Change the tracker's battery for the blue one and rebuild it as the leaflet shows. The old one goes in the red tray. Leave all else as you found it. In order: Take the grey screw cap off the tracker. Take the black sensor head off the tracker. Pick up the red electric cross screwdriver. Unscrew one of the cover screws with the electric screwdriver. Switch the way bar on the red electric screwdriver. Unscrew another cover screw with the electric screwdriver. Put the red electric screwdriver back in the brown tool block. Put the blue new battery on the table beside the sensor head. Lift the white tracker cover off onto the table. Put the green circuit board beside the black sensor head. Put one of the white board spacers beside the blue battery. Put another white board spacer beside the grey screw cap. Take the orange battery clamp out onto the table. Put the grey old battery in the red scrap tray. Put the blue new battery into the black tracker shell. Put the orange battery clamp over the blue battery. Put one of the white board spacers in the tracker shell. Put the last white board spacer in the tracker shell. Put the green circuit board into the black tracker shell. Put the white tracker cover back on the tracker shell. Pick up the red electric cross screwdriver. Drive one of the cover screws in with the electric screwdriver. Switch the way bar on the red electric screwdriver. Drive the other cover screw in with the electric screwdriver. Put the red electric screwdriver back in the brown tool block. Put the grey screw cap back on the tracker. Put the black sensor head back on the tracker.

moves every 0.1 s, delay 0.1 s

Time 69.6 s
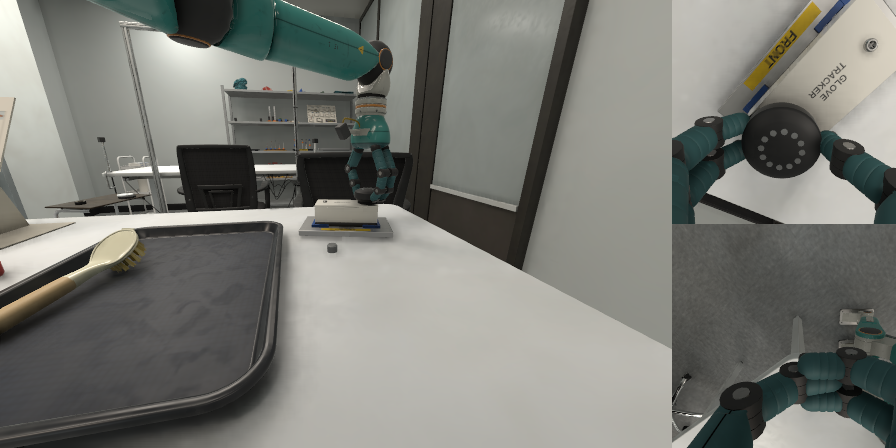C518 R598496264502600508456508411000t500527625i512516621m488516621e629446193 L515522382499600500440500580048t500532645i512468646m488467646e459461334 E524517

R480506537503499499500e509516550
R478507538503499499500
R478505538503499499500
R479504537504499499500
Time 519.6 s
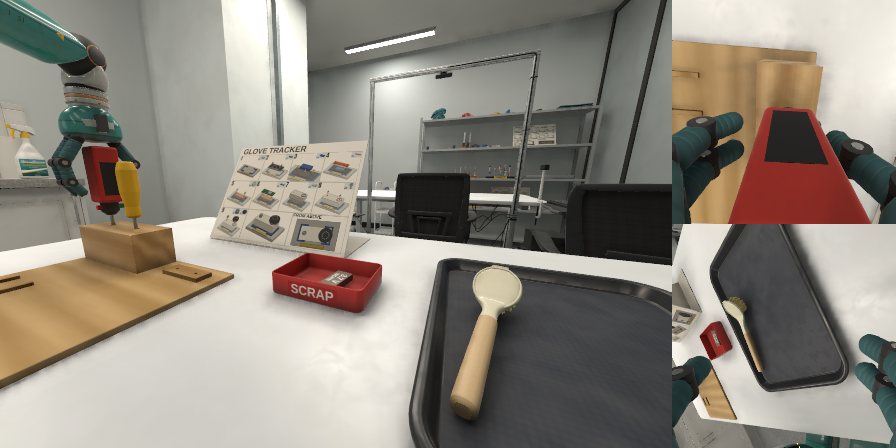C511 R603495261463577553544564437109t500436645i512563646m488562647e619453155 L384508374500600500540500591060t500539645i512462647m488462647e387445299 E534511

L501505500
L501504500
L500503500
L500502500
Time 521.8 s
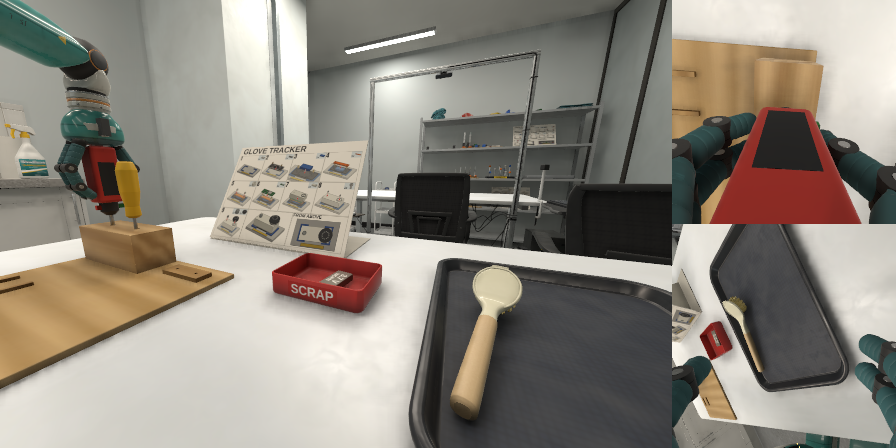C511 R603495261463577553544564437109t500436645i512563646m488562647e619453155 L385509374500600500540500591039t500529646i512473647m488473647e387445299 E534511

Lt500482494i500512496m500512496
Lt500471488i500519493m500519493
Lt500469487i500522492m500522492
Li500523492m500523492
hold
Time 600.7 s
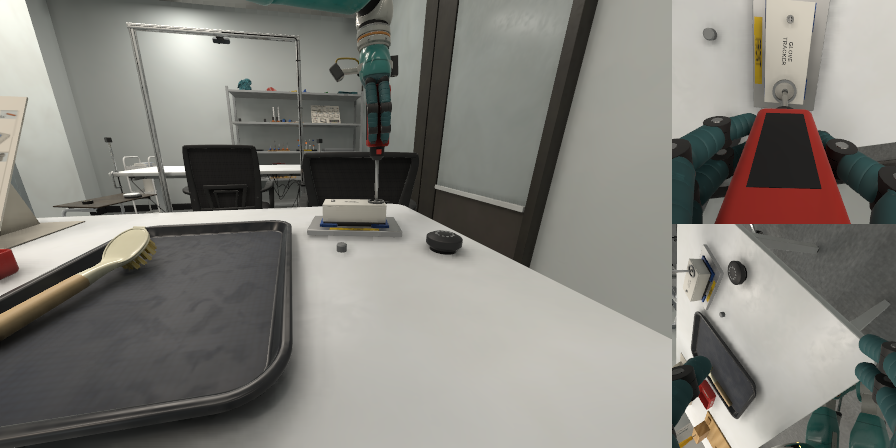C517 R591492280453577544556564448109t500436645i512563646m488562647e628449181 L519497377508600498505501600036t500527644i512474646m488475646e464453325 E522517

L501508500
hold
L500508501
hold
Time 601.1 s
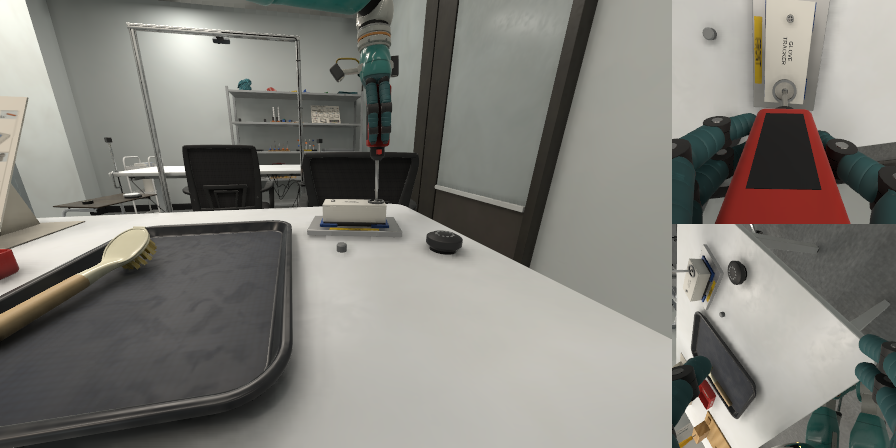C517 R591492280453577544556564448109t500436645i512563646m488562647e628449181 L520497377508600498505501600035t500527644i512474646m488474646e464453325 E522517

L500508500
hold
hold
hold
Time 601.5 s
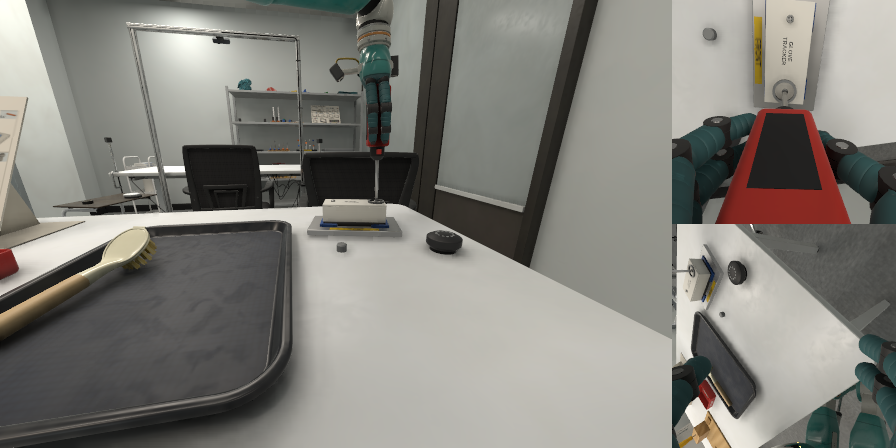C517 R591492280453577544556564448109t500436645i512563646m488562647e628449181 L519497377508600498505501600036t500527644i512474646m488475646e464453325 E522517

hold
hold
hold
hold
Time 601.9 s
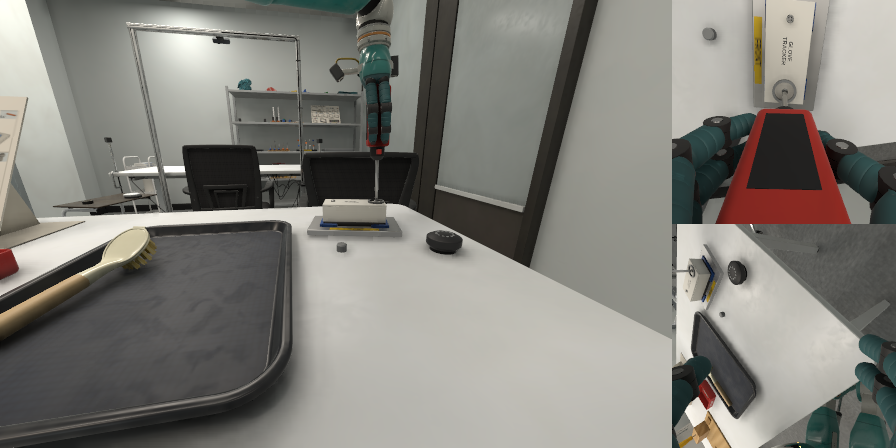C517 R591492280453577544556564448109t500436645i512563646m488562647e628449181 L519497377508600498505501600036t500527644i512474646m488475646e464453325 E522517

hold
hold
hold
hold
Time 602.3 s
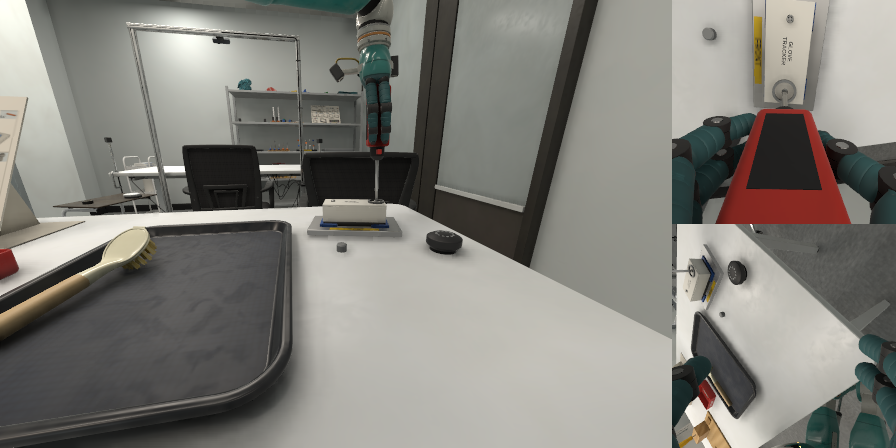C517 R591492280453577544556564448109t500436645i512563646m488562647e628449181 L519497377508600498505501600035t500527644i512474646m488474646e464453325 E522517

hold
hold
hold
hold
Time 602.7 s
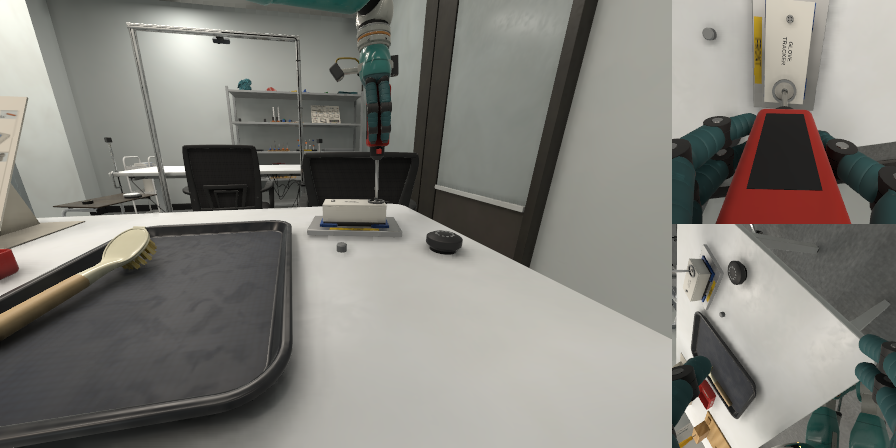C517 R591492280453577544556564448109t500436645i512563646m488562647e628449181 L519497377508600498506501600036t500527644i512474646m488475646e463453325 E522517

L499507500
hold
hold
L500508500
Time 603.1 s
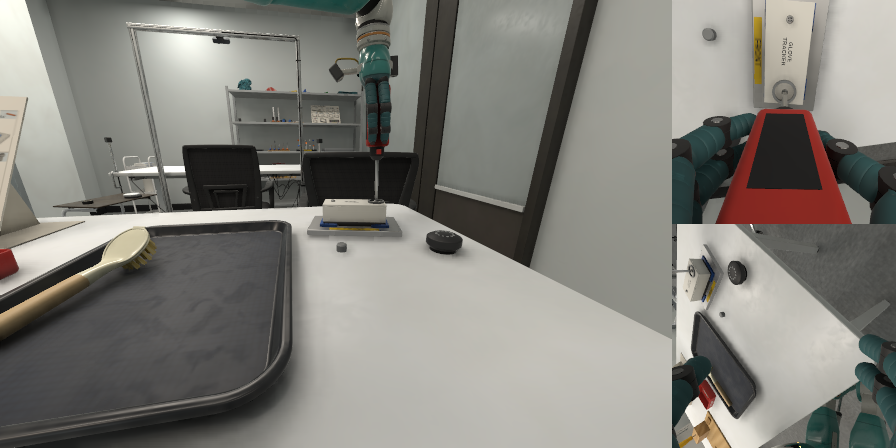C517 R591492280453577544556564448109t500436645i512563646m488562647e628449181 L519497377508600498505501600036t500527644i512474646m488475646e463453325 E522517

hold
hold
hold
hold
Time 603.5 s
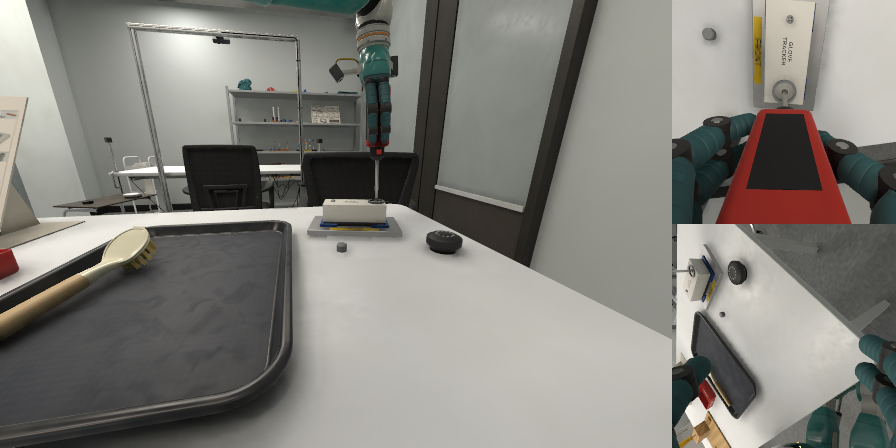C517 R591492280453577544556564448109t500436645i512563646m488562647e628449181 L519497377509600498505501600036t500527644i512474646m488475646e463453325 E522517

hold
hold
L500508500
hold
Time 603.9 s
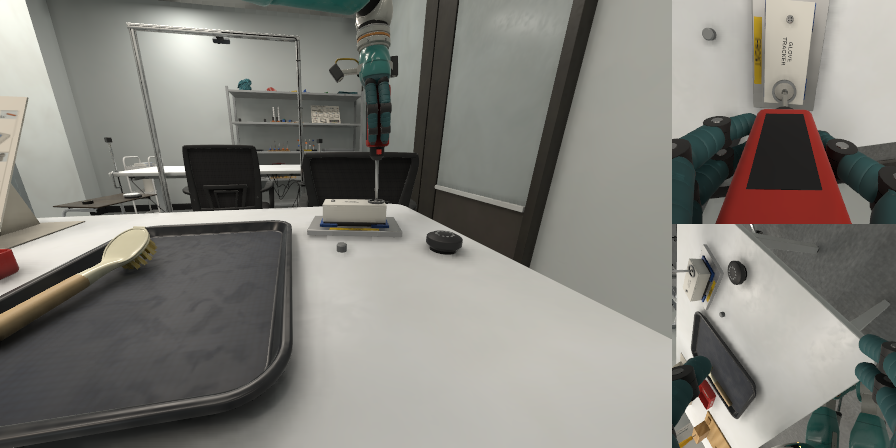C517 R591492280453577544556564448109t500436645i512563646m488562647e628449181 L519497377509600498505501600035t500527644i512474646m488475646e463453325 E522517

L500508500
hold
hold
hold
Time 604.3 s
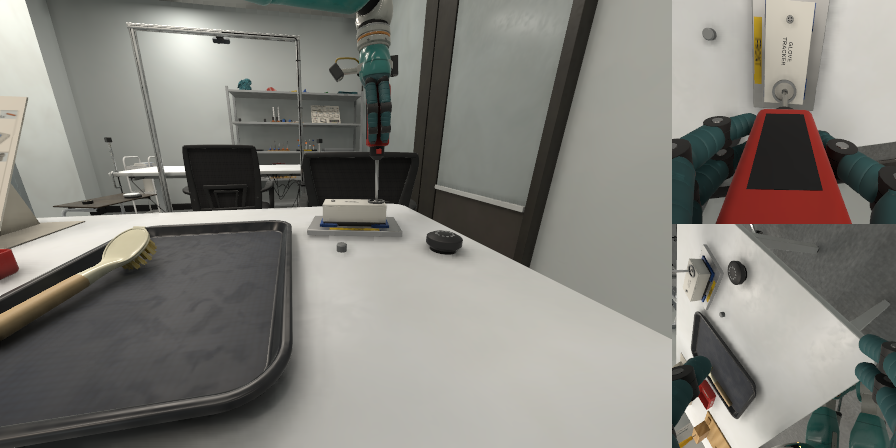C517 R591492280453577544556564448109t500436645i512563646m488562647e628449181 L519497377508600498506501600036t500527644i512474646m488475646e463453325 E522517

L500507500
hold
L500507500
hold
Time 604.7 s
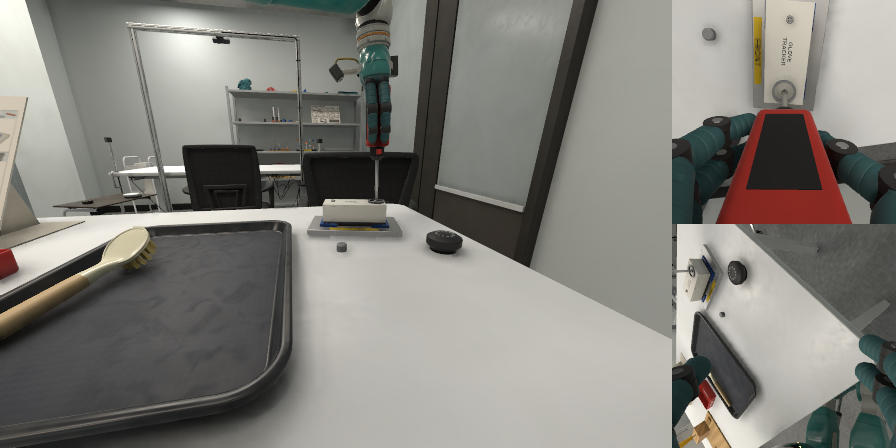C517 R591492280453577544556564448109t500436645i512563646m488562647e628449181 L519497377508600498505501600036t500527644i512474646m488475646e463453325 E522517

L500508500
hold
hold
L500508500
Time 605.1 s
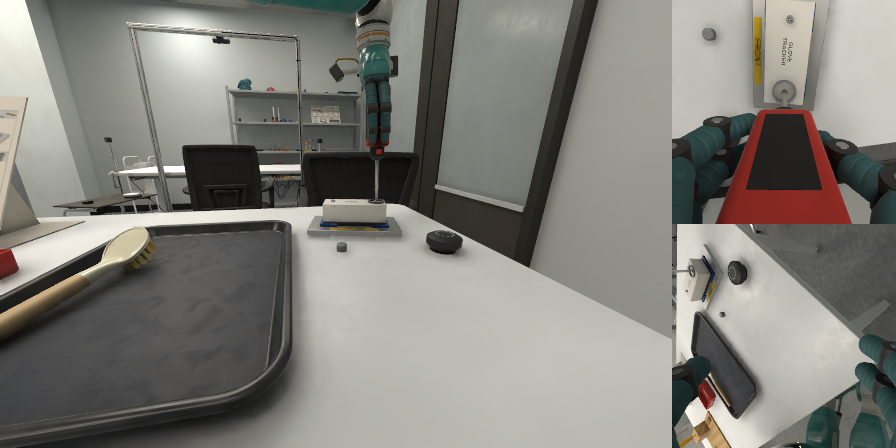C517 R591492280453577544556564448109t500436645i512563646m488562647e628449181 L519497377508600498505501600036t500527644i512474646m488475646e463453325 E522517

hold
L500508500
hold
hold
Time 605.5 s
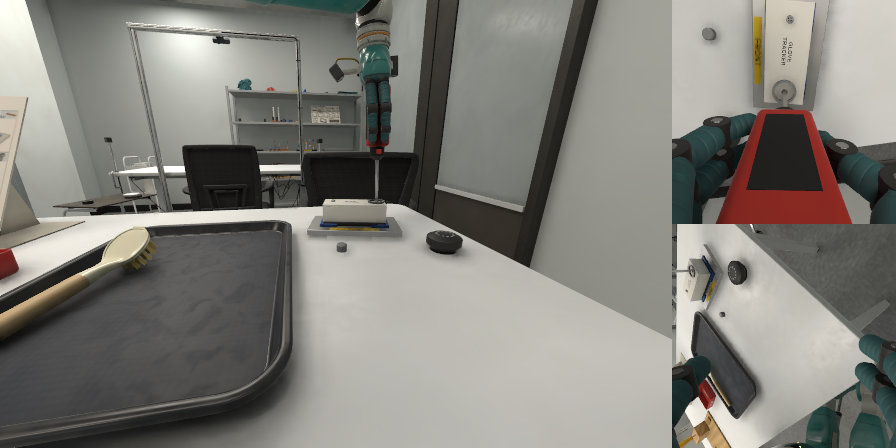C517 R591492280453577544556564448109t500436645i512563646m488562647e628449181 L519497377508600499505501600036t500527644i512474646m488475646e463453325 E522517

hold
hold
hold
hold
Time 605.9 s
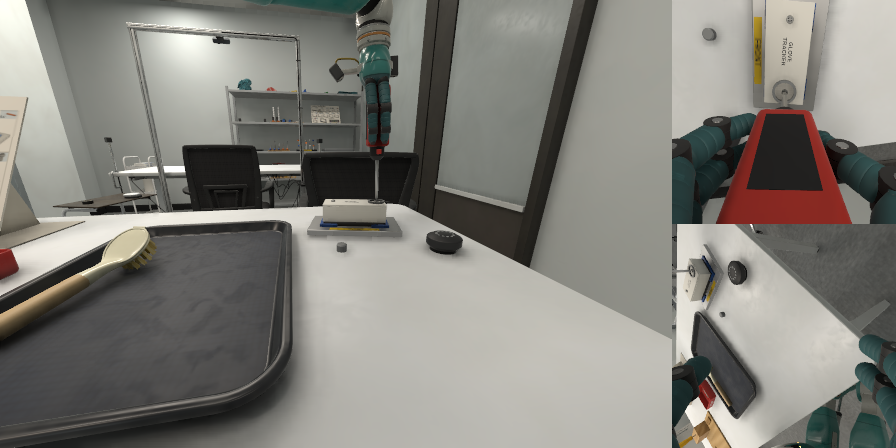C517 R591492280453577544556564448109t500436645i512563646m488562647e628449181 L519497377508600499505501600036t500527644i512474646m488475646e463453325 E522517

L499507500
hold
L500507499
hold
